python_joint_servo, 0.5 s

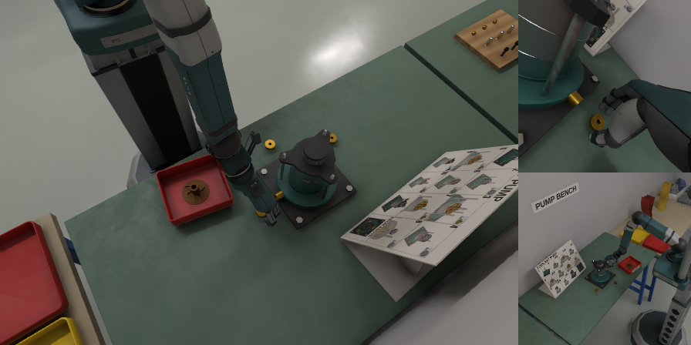R joints -11 61 108 -26 0, 580 120 26, 0 0 -100, 98 20 0, 41, tips 15 19 124, 24 75 125, 6 75 125. Torso joints 810. Base. Camera 841 -34 837, -39 22 -89, 48 88 0
arm.servo_j([-0.199, 1.064, 1.881, -0.447, 0.000])
arm.gripper.move(0.041)
arm.move_thumb(0.015, 0.019, 0.124)
arm.move_index(0.024, 0.075, 0.125)
arm.move_middle(0.006, 0.075, 0.125)
torso.move(0.810)
base.move(0.000, 0.000, 0.000)

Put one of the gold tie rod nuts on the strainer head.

arm.servo_j([-0.197, 1.093, 1.865, -0.462, -0.001])
arm.gripper.move(0.035)
arm.move_thumb(0.015, 0.025, 0.124)
arm.move_index(0.024, 0.070, 0.125)
arm.move_middle(0.006, 0.069, 0.125)
